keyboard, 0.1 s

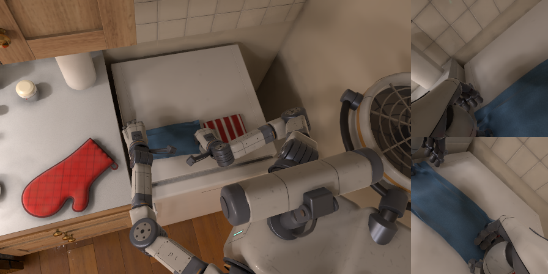R 149 1236 452, -1 100 1, -34 -1 94, 25, tips 15 27 124, 21 67 125, 4 67 125, -13 68 122, -28 69 109. L -75 1229 477, -5 98 21, 24 22 -95, 48, tips 15 -15 125, 21 -78 125, 4 -79 126, -13 -79 121, -28 -81 109. Camera 1252, 13 92 37, 99 -14 0

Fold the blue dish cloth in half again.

-
